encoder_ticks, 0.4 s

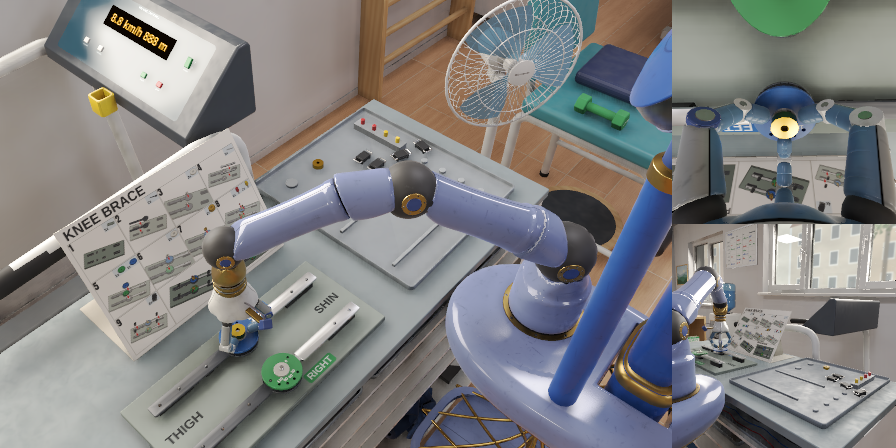R joints -40 56 13 57 -11 68 -7, 487 437 54, 0 0 -100, 54 84 0, 35, tips 0 -26 133, 22 13 133, -22 14 133. Torso joints 538. Base. Camera -133 888 1138, 44 -53 -72, -76 -65 1
1599,2690,2195,2695,1919,2820,1973,35,0,-26,133,22,13,133,-22,14,133,538,0,0,2048

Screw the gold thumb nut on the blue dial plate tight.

1601,2692,2201,2694,1913,2821,1943,36,0,-25,133,23,12,133,-22,14,133,538,0,0,2048
